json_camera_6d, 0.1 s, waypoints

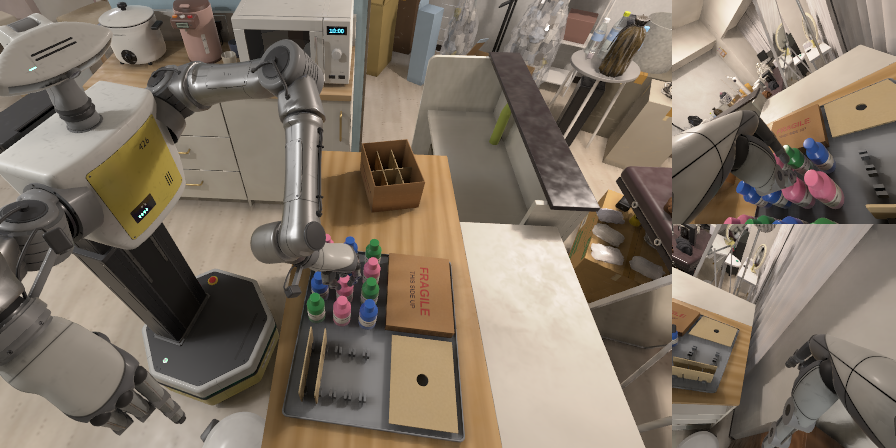R -238 204 440, 1 62 78, 88 38 -30, 71, tips 9 -10 133, 17 108 136, 6 47 81, -11 43 72. L 19 138 832, 10 59 80, -96 28 -8, 4, tips 16 -36 135, 17 -65 136, 7 -47 80, -11 -43 71. Base. Camera 900, 0 -62 -78
{"right": {"position": [-0.238, 0.204, 0.440], "rotation": [0.484, -0.687, 0.542, 0.875, 0.376, -0.305], "gripper": 0.071, "thumb": [0.009, -0.010, 0.133], "index": [0.017, 0.108, 0.136], "middle": [0.006, 0.047, 0.081], "ring": [-0.011, 0.043, 0.072]}, "left": {"position": [0.019, 0.138, 0.832], "rotation": [0.267, 0.758, -0.596, -0.958, 0.275, -0.079], "gripper": 0.004, "thumb": [0.016, -0.036, 0.135], "index": [0.017, -0.065, 0.136], "middle": [0.007, -0.047, 0.080], "ring": [-0.011, -0.043, 0.071]}, "base": [0.000, 0.000, 0.000]}

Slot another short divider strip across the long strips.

{"right": {"position": [-0.237, 0.202, 0.440], "rotation": [0.476, -0.688, 0.548, 0.879, 0.370, -0.299], "gripper": 0.072, "thumb": [0.009, -0.010, 0.133], "index": [0.017, 0.112, 0.134], "middle": [0.006, 0.047, 0.081], "ring": [-0.010, 0.042, 0.073]}, "left": {"position": [-0.011, 0.208, 0.776], "rotation": [-0.024, 0.782, -0.623, -0.993, 0.051, 0.102], "gripper": 0.005, "thumb": [0.016, -0.035, 0.135], "index": [0.017, -0.065, 0.136], "middle": [0.007, -0.047, 0.079], "ring": [-0.011, -0.043, 0.071]}, "base": [0.000, 0.000, 0.000]}
